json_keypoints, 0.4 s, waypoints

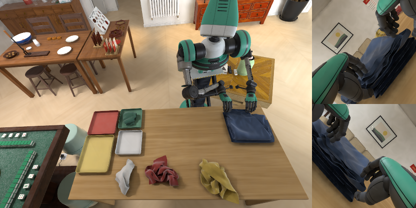R 360 64 56, 57 -14 -81, 82 11 56, 36, tips 15 18 126, 21 69 125, 4 69 125, -13 69 122, -28 71 109. L 398 215 55, 57 -14 -81, -65 52 -55, 38, tips 14 -16 125, 21 -69 125, 4 -68 125, -13 -69 122, -28 -70 109. Base. Camera 983 -530 1108, -62 3 -79, 17 98 -9
{"right": {"points": [291.5, 81.0, 152.9, 337.4, 61.0, 40.4, 383.1, 67.1, 71.7], "thumb": [14.8, 17.9, 125.6], "index": [20.7, 68.8, 125.2], "middle": [4.0, 68.5, 125.2], "ring": [-12.6, 69.2, 121.8], "little": [-27.6, 71.1, 108.9]}, "left": {"points": [329.8, 232.0, 152.6, 379.4, 229.9, 39.5, 417.1, 200.1, 71.4], "thumb": [14.5, -15.9, 125.3], "index": [20.7, -68.8, 125.0], "middle": [3.9, -68.3, 125.2], "ring": [-12.7, -68.6, 122.1], "little": [-27.7, -70.4, 108.8]}, "base": [0.0, 0.0, 0.000]}

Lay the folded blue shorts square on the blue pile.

{"right": {"points": [285.1, 79.7, 171.0, 327.6, 61.6, 57.7, 368.5, 66.5, 82.4], "thumb": [14.8, 25.1, 124.5], "index": [20.5, 69.0, 125.3], "middle": [3.8, 69.1, 125.1], "ring": [-12.1, 69.3, 121.2]}, "left": {"points": [323.8, 234.6, 170.4, 377.2, 226.3, 62.3, 396.4, 211.6, 76.6], "thumb": [16.1, -34.3, 121.9], "index": [20.7, -64.6, 124.0], "middle": [3.9, -65.7, 124.2], "ring": [-12.7, -66.2, 121.1], "little": [-27.8, -68.1, 108.8]}, "base": [0.1, 0.5, 0.000]}
